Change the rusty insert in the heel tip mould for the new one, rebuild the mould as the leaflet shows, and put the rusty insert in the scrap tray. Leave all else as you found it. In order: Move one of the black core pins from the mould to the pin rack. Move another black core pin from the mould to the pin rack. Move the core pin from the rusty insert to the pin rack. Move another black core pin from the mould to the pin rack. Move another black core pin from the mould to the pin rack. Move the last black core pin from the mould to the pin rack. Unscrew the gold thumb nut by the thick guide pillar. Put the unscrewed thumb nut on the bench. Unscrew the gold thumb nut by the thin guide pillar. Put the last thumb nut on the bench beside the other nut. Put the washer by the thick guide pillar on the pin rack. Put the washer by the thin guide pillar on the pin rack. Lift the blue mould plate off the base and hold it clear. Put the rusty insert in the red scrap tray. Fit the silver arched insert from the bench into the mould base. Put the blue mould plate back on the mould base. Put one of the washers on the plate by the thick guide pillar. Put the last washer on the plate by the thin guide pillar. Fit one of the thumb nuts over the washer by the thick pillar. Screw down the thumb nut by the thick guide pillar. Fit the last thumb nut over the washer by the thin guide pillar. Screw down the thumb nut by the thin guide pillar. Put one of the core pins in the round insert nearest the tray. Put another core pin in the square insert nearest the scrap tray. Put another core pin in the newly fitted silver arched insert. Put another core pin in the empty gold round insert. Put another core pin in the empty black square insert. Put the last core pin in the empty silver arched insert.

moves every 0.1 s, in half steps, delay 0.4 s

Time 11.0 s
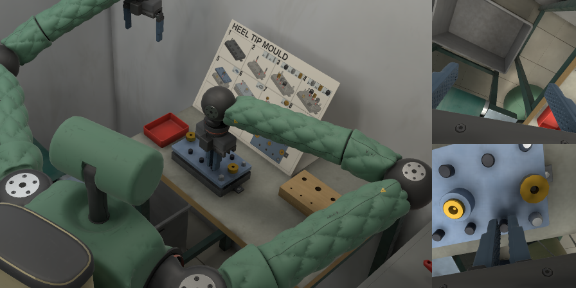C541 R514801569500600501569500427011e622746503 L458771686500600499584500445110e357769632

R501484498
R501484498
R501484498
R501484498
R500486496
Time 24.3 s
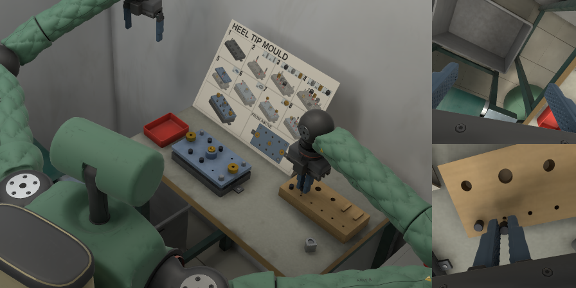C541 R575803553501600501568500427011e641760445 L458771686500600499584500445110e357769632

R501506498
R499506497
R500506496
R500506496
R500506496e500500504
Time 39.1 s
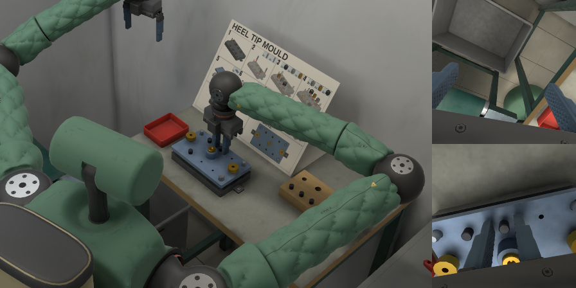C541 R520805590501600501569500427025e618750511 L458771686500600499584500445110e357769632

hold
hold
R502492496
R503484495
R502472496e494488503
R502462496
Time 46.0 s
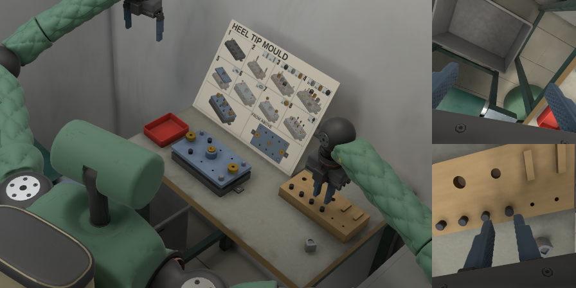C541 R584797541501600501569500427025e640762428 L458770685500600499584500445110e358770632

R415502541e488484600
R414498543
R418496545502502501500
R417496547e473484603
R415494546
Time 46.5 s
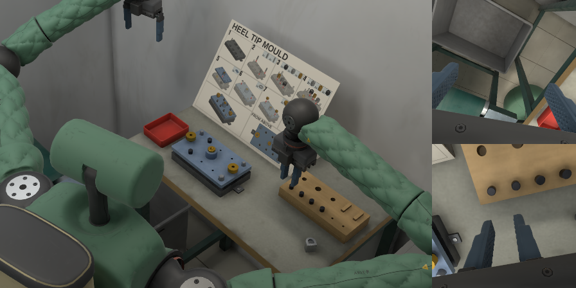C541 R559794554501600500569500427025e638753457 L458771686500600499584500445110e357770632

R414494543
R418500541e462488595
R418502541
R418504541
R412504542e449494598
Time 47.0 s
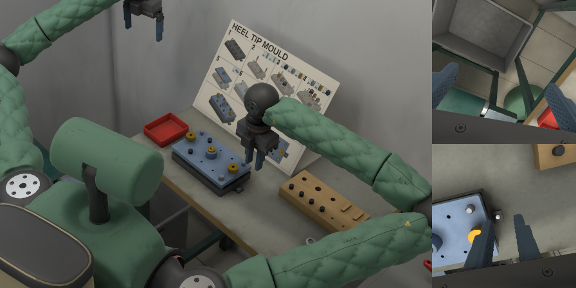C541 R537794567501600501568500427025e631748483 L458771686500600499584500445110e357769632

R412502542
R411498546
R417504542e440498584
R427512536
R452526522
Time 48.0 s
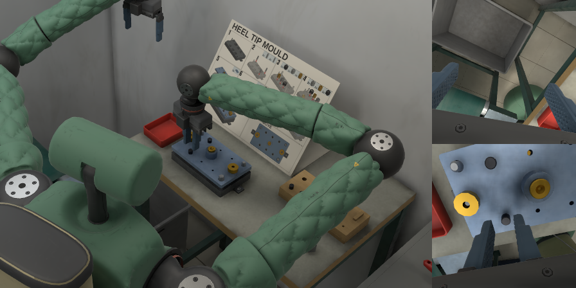C541 R498801587501600501568500427025e607744523 L458771686500600499584500445110e358769632

hold
hold
hold
hold
hold
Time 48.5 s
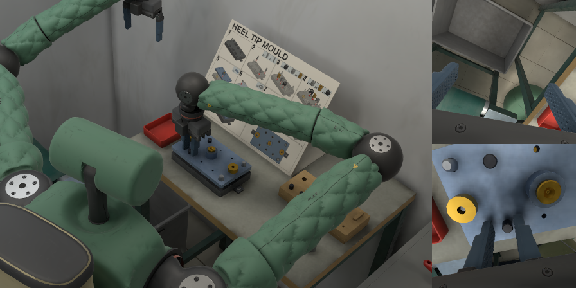C541 R498804587501600501568500427025e607746524 L458771686500600499584500445110e357769632

R502496496
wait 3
R501500494
R501500489500500500474
hold
R500498496
hold
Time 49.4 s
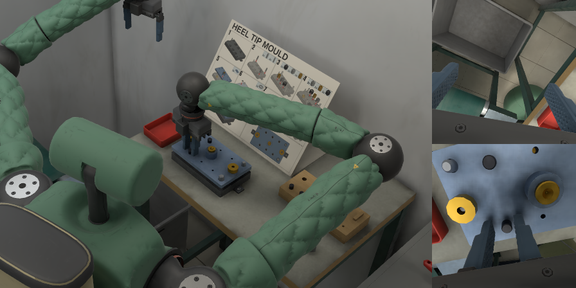C541 R498804587501600501568500427025e608746524 L458771686500600499584500445110e358769632

hold
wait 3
R502492496
R502486496
R500474496
R503462495e496484498
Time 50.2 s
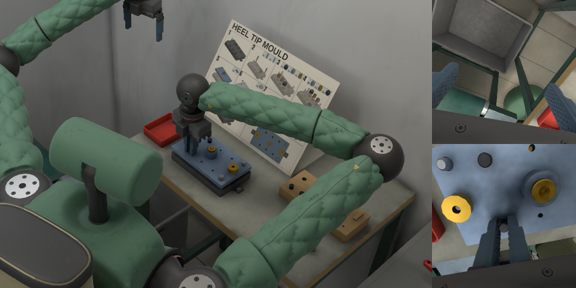C541 R499804586501600501568500427011e608746523 L458771686500600499584500445110e358769632

R514452490
R533450481
R552466469
R569484459
R578496450e553516428
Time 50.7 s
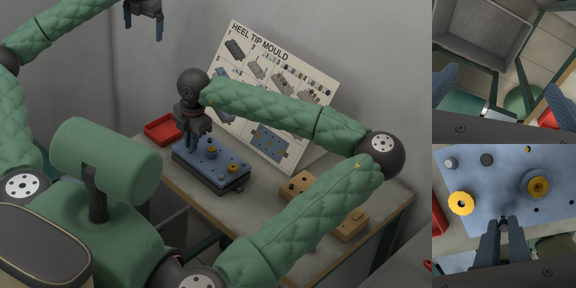C541 R500797585501600501568500427011e609742521 L458771686500600499584500445110e357769632

R581500448
R584498451
R581496457e546522420
R582494455
R581494452
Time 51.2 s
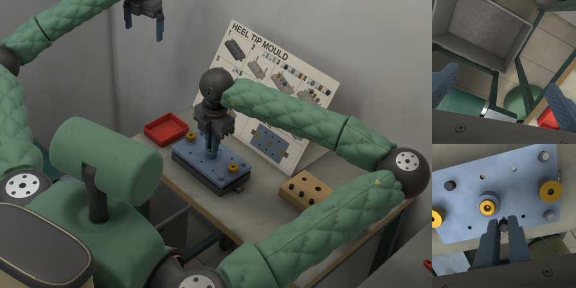C541 R515793576501600501568501427011e618742507 L459771686500600499584500445110e358769632

R583494449e537522411
R583492449
R582492450
R583494453e525526409
R585496454
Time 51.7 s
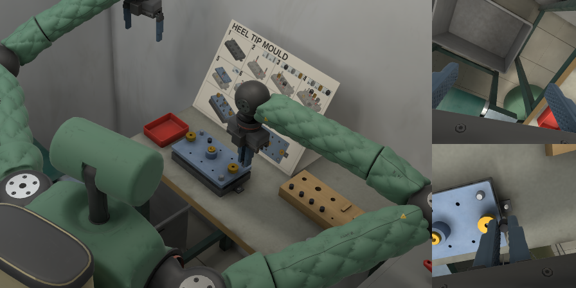C541 R539792563501600501568500427011e633748478 L458771686500600499584500445110e357769632

R582498455
R580498454500498500500e512524416
R584500451
R582498450
R580500450
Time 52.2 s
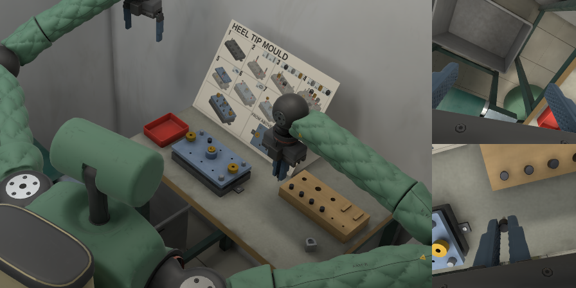C541 R561792550501600501568501427011e639754452 L458771686500600499584500445110e357770632

R580500454e499520425
R576506458498500499500
R563518465
R546534472
R524538483
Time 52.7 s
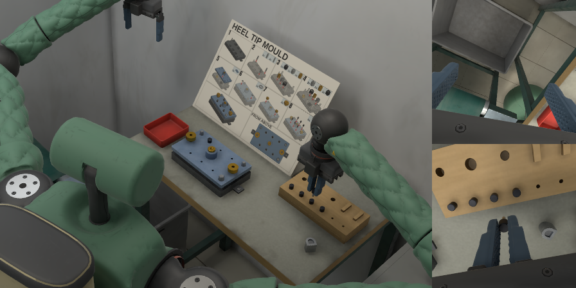C541 R583792538500600501569501427011e640760427 L459771685500600499584500445110e357769632

R505536494
R498524499
R496512498
R496504498
hold
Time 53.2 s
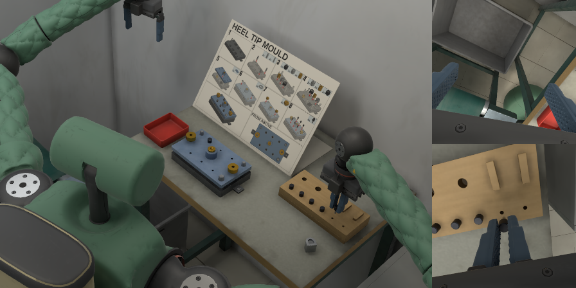C541 R594801532500600500569500427011e639766416 L459771685500600499584500445110e357769632

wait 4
R498496499
hold
R498498499
R498498499
hold
hold
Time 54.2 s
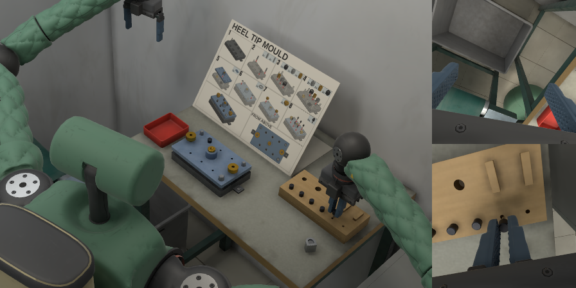C541 R593803532500600501569500427011e639766416 L459771685500600499584500445110e357769632

R496498498
R496498500
R496500500
hold
R499504497
R499506497
R499508497
R499508497
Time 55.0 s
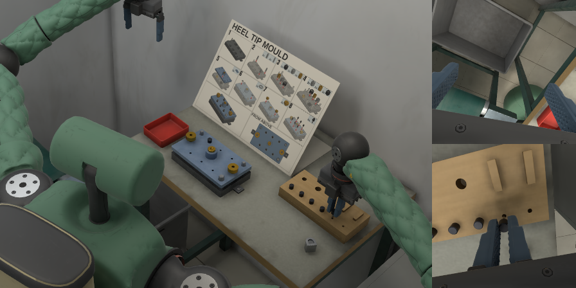C541 R593803532501600501569500427011e639766416 L459771685500600499584500445110e357769632

R497510496
R496508498
R499508497
R499506497
R499504497
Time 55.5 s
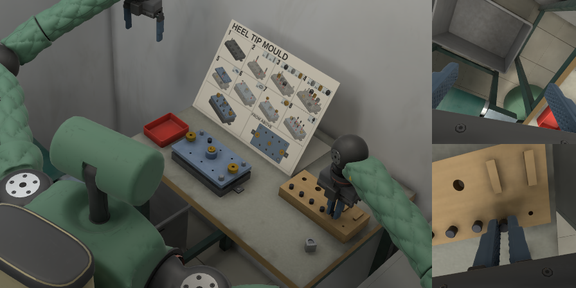C541 R593805532501600501569500427011e639767416 L459771686500600499584500445110e357769632

hold
hold
hold
R497498496500500500514
hold
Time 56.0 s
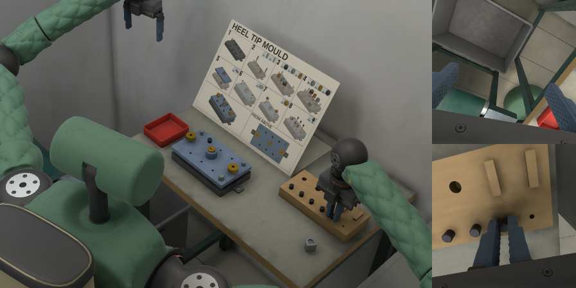C541 R593808532501600501569500427011e639768416 L459771685500600499584500445110e357769632

hold
hold
R500496500
hold
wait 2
R497490496e501492507
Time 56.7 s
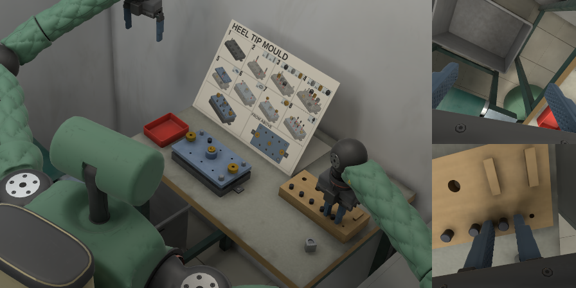C541 R593808532501600501569500427025e639768415 L459771685500600499584500445110e357769632

R496482498
R498466499
R496454503
R482448513
R463452528
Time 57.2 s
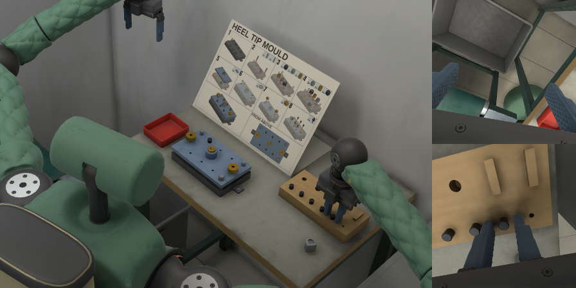C541 R593806532501600501569500427025e639767416 L459771685500600499584500445110e357769632

R444468543e506472580
R433484551
R427492557
R425496558
R427496557e495480605
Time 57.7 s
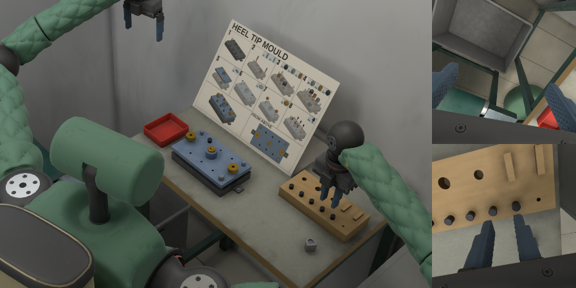C541 R587796536501600501569500427025e640763422 L459771685500600499584500445110e357769632

R429496558
R429498558
R430502556e482488599
R428498555
R425496553
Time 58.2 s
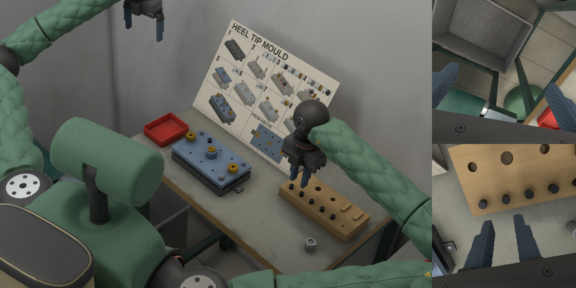C541 R568794552501600500569500427025e640757447 L459771686500600499584500445110e357769632

R428496552e471488598
R428498555
R430496556
R430498556e461494592
R430498556
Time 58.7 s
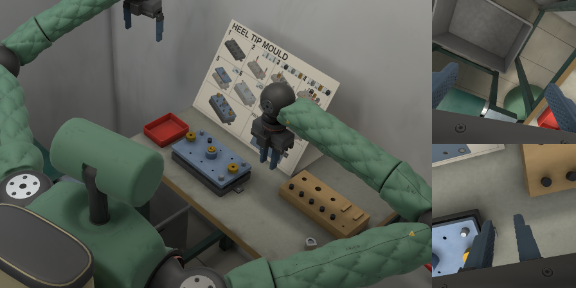C541 R547795570501600500569500427025e633751478 L458771686500600499584500445110e357769632

R427498554
R428498552e450496587
R427502554
R429508553
R437518548
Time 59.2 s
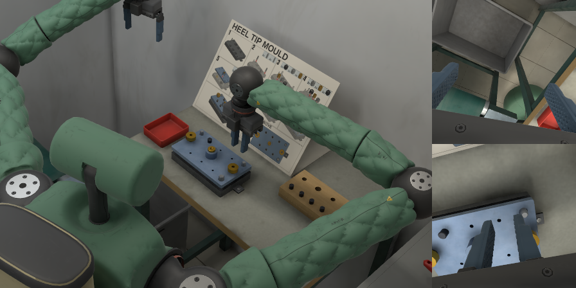C541 R528795585501600500569500427025e623747502 L458771686500600499584500445110e357769632

R458530532
R480538512e485522528
R496530500
R502518496
hold
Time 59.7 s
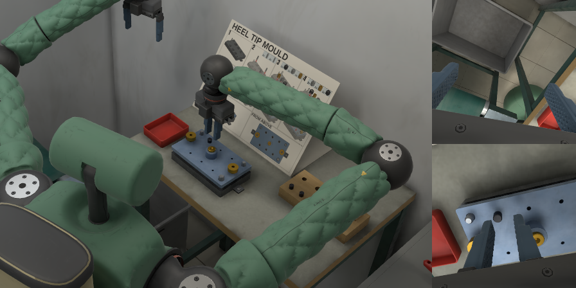C541 R511799599501600500569499427025e611748520 L458771686500600499584500445110e358769632

hold
hold
hold
hold
hold
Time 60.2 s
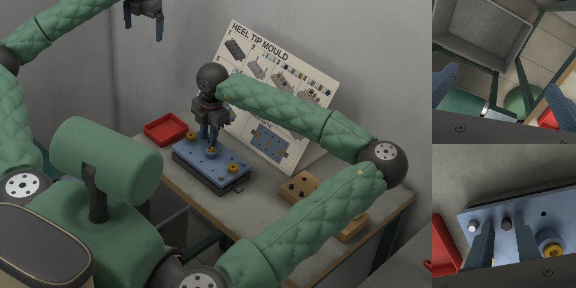C541 R511804599501600501569500427025e611749521 L458771686500600499584500445110e357769632

R502498496
R503498495
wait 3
R502498496
R505498496500500500474
hold
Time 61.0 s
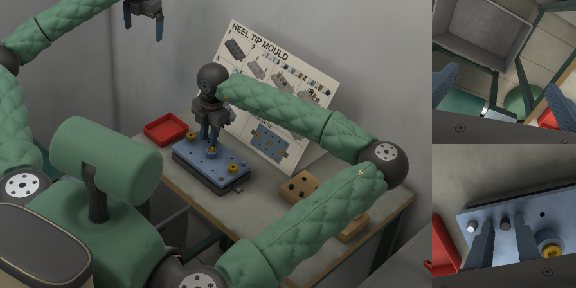C541 R511804599501600501569500427025e611750521 L458771686500600499584500445110e357769632

hold
hold
hold
hold
R502490496
R502482496
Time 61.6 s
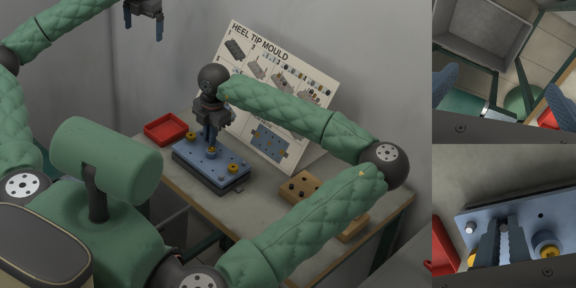C541 R512804598501600500569500427011e611750520 L458771686500600499584500445110e357769632

R502472496
R505462494
R515454485
R528452476
R549462458e532492451
R565480444
R574490435
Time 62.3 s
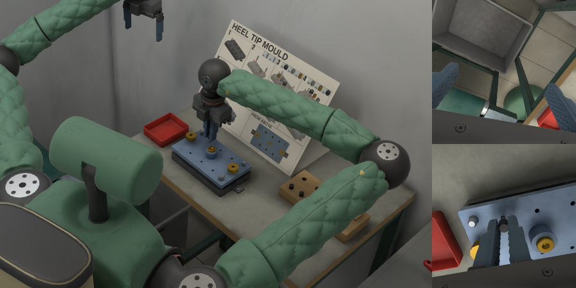C541 R513798598501600501569500427011e612746518 L458771686500600499584500445110e357769632

R573494434
R573496434e545514418
R574498437500502500500
R578498437
R578498437e538522414
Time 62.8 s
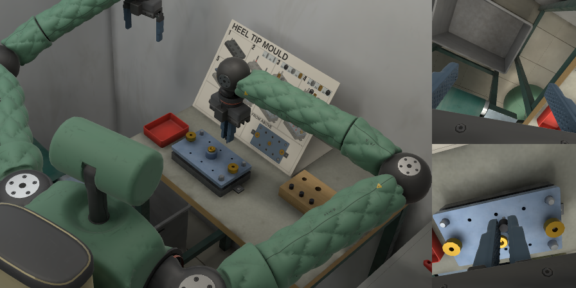C541 R528792585500600501569500427011e624747500 L459771685500600499584500445110e357769632

R575496438
R571492438
R572496436e524520411
R574498437
R577498434
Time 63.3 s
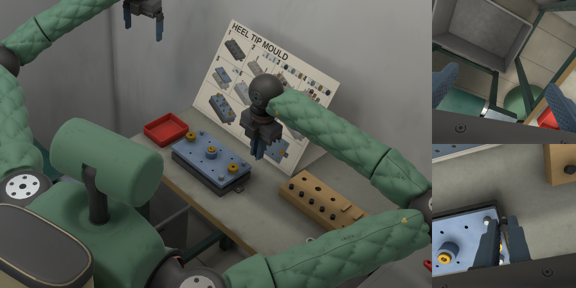C541 R548792569500600501568501427011e634750474 L458771686500600499584500445110e357769632

R580496433
R579494435e509520405
R575496438
R575496438
R576498436
